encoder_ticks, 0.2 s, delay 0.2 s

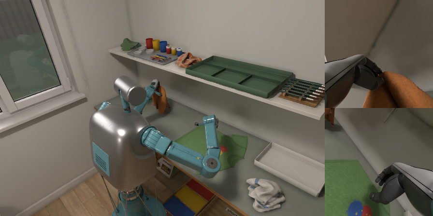R joints 50 65 -29 120 59 -65 24, 544 -293 953, 20 7 -98, 93 31 21, 33, tips 15 23 124, 21 70 125, 4 71 125. L joints 49 15 -20 122 -33 -91 33, 607 299 1069, 60 39 -70, -58 -39 -72, 0, tips 20 -43 122, 22 -59 126, 4 -57 125. Torso joints 227. Base. Camera -460 -955 1875, 56 64 -52, 71 -69 -9
2618,2785,1724,3410,2725,1308,2323,33,15,23,124,21,70,125,4,71,125,2609,2215,1826,3432,1671,1008,2426,0,20,-43,122,22,-59,126,4,-57,125,227,0,0,2048

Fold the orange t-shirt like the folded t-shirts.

2618,2785,1723,3409,2724,1308,2324,33,15,23,124,21,70,126,4,71,125,2590,2262,1885,3464,1871,1115,2380,0,21,-75,103,19,-30,111,5,-43,118,227,0,0,2048
